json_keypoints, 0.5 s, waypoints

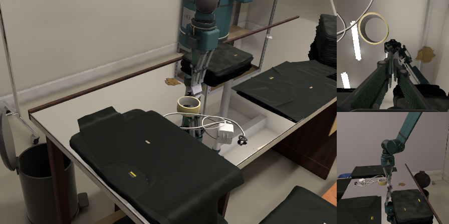R 657 525 811, 0 0 -100, 0 -100 0, 2. Camera 1619 1313 1471, -60 -58 -55, -72 69 7
{"arm": {"points": [657.2, 525.4, 931.4, 657.1, 536.2, 811.4, 657.0, 514.0, 811.4]}}

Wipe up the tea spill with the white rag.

{"arm": {"points": [659.9, 516.5, 914.7, 659.7, 526.2, 794.7, 659.7, 506.2, 794.7]}}
